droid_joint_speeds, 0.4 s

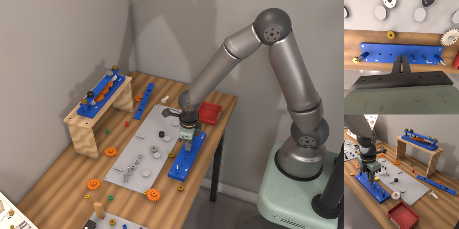R joints 0 22 10 127 -7 32 8, 431 65 46, 0 1 -100, 13 -99 -1, 4. Torso joints 494. Camera 122 903 1025, 30 -67 -67, -92 -39 -2

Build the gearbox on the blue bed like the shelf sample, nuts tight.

[-0.03, 0.06, -0.03, 0.01, -0.04, -0.07, 0.03, 1.00, 0.000]
